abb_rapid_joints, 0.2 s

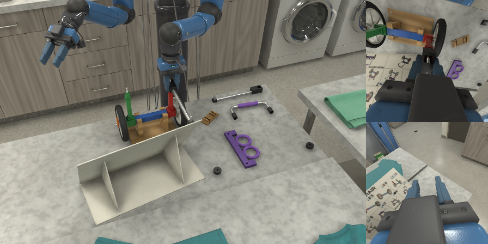R joints 29 -3 127 4 -59 -3, 527 -445 412, 82 -38 -43, -42 -91 0, 40. L joints -34 18 90 0 -108 -132, 461 -45 232, 0 0 -100, -24 97 0, 27. Torso joints 842. Base. Camera 1556 -111 1062, -73 7 -68, 10 100 0
T_ROB_R: MoveAbsJ [28.6,-3.3,127.1,3.7,-59.1,-3.4], vmax, fine, tool0;
T_ROB_R: g_MoveTo 40.0;
T_ROB_L: MoveAbsJ [-34.5,18.3,89.6,-0.2,-107.9,-131.6], vmax, fine, tool0;
T_ROB_L: g_MoveTo 27.3;
Set_torso [841.9];
Set_base [0.0,0.0,0.0];

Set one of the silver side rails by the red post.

T_ROB_R: MoveAbsJ [28.6,-3.3,127.1,3.6,-59.1,-3.4], vmax, fine, tool0;
T_ROB_L: MoveAbsJ [-34.4,18.3,89.2,0.0,-107.8,-131.6], vmax, fine, tool0;
T_ROB_L: g_MoveTo 14.2;
Set_base [0.1,0.2,0.0];
